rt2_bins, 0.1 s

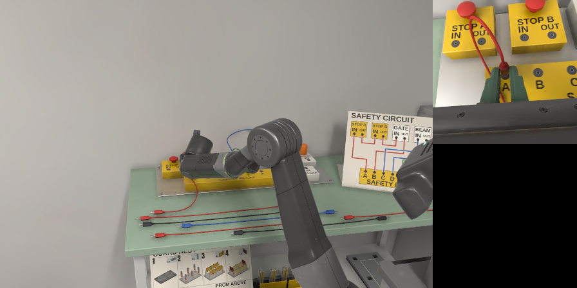R 707 263 917, 70 0 -71, -1 -100 0, 13. Base. Camera -498 411 1575, 89 -17 -41, -18 -98 2

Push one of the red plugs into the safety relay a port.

0 128 128 126 128 128 128 255 128 128 128
